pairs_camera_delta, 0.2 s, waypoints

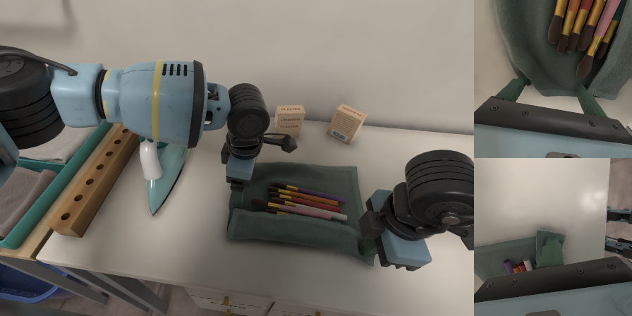R 247 173 435, 0 66 75, -15 74 -65, 0. L 15 60 537, 0 66 76, -24 73 -64, 94. Base. Head 9 49. Camera 1278, 0 -66 -75

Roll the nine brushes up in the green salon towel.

R: position x=+1 y=+2 z=+1 rotation rx=-0.2 ry=-0.5 rz=+0.1 | L: position x=-2 y=-6 z=+8 rotation rx=-0.1 ry=-2.7 rz=-3.1 grip=+15 | base forward=+0 left=+0 turn_left=+0.0 | head pan=+0.2 tilt=+0.0
